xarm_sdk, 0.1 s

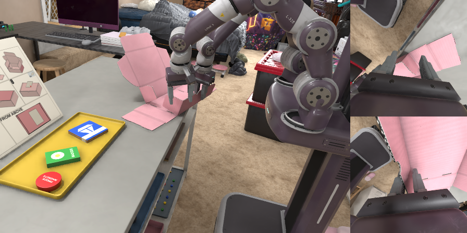R 427 -56 844, 1 -17 -99, 95 -32 6, 24. L 467 147 901, -5 -23 -97, 89 43 -15, 60. Base. Camera 287 980 1283, 20 -86 -47, -96 -27 10
right.set_servo_cartesian([426.9, -56.4, 843.7, 176.3, 9.2, 71.0])
right.set_gripper_position(217)
left.set_servo_cartesian([467.1, 146.8, 901.3, -171.4, 10.5, 117.6])
left.set_gripper_position(544)
base.move(0.0, 0.0, 0.0)

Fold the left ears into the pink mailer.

right.set_servo_cartesian([427.3, -56.6, 858.9, 176.3, 9.2, 71.0])
left.set_servo_cartesian([467.1, 147.1, 915.9, -171.4, 10.5, 117.6])
